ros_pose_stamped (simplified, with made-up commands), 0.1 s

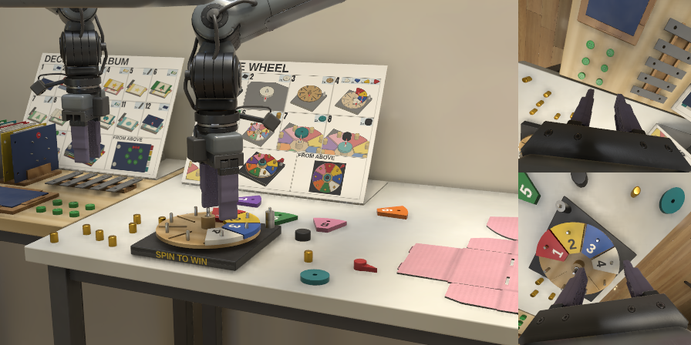R 229 -41 86, 0 0 -100, -67 -74 0, 66. L 379 322 109, 0 0 -100, 99 17 0, 38. Base. Camera -765 -542 421, 89 39 -24, 40 -92 -1
right_pose: {position: {x: 0.2287, y: -0.0411, z: 0.0863}, orientation: {x: 0.934, y: -0.358, z: 0.000, w: 0.001}}
right_gripper: {position: 0.0658}
left_pose: {position: {x: 0.3793, y: 0.3215, z: 0.1089}, orientation: {x: 0.644, y: 0.765, z: 0.000, w: 0.000}}
left_gripper: {position: 0.0384}
base: {forward: 0.0000, left: 0.0000, turn_left: 0.000}

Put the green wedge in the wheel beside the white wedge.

right_pose: {position: {x: 0.2506, y: -0.0435, z: 0.1023}, orientation: {x: 0.974, y: -0.225, z: 0.000, w: 0.001}}
right_gripper: {position: 0.0708}
left_pose: {position: {x: 0.3794, y: 0.3215, z: 0.1089}, orientation: {x: 0.645, y: 0.764, z: 0.001, w: 0.000}}
base: {forward: -0.0001, left: 0.0000, turn_left: 0.000}
